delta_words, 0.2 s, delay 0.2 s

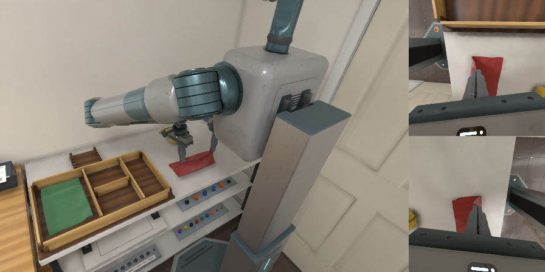R 142 766 1014, -3 99 -12, 46 -9 -88, 2. L -21 762 894, 13 99 -1, -72 10 69, 2. Base. Camera 855, 7 56 83, 99 -12 0

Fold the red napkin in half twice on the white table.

R left 13 down 10 away 18 tipnear 6 cw 8 tipleft 1 close 2 L left 15 down 11 away 18 tipnear 1 ccw 8 tipright 6 close 2 B500500500
